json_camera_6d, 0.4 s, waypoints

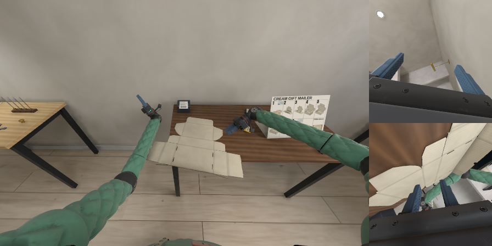R 293 57 840, -79 57 21, -1 34 -94, 40. L -322 -181 877, -47 -72 -51, -43 -32 84, 110. Base. Head 0 41. Camera 696, 0 -74 -67
{"right": {"position": [0.293, 0.057, 0.840], "rotation": [0.612, 0.746, 0.262, -0.008, 0.337, -0.941], "gripper": 0.040}, "left": {"position": [-0.322, -0.181, 0.877], "rotation": [0.771, -0.615, 0.165, -0.432, -0.315, 0.845], "gripper": 0.110}, "base": [0.000, 0.000, 0.000], "head": [0.000, 0.721]}

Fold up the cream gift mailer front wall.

{"right": {"position": [0.293, 0.057, 0.839], "rotation": [0.612, 0.746, 0.262, -0.008, 0.337, -0.941], "gripper": 0.041}, "left": {"position": [-0.318, -0.178, 0.871], "rotation": [0.583, -0.476, 0.658, -0.799, -0.191, 0.570], "gripper": 0.110}, "base": [0.000, 0.001, 0.000], "head": [0.008, 0.722]}
